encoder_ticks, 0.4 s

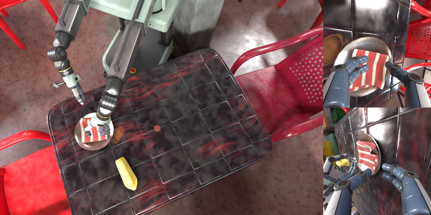R joints -13 91 140 26 -57 138, 707 71 810, 45 48 -75, -51 -55 -66, 22, tips 0 -20 146, 12 19 147, -12 19 147. L joints 9 91 251 21 -67 124, 826 206 795, 46 -26 -85, 60 -61 52, 37, tips 0 27 145, 12 -28 147, -12 -27 147. Torso joints 478. Camera 939 591 1860, -31 -13 -94, -38 92 0
1902,3080,140,2342,1396,3623,22,0,-20,146,12,19,147,-12,19,147,2146,3086,251,2288,1291,3459,37,0,27,145,12,-28,147,-12,-27,147,478

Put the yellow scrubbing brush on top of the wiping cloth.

1957,3097,113,2367,1355,3576,23,0,-20,146,12,20,147,-12,20,147,2131,3106,223,2152,1397,3524,45,0,31,145,12,-31,147,-12,-31,147,478
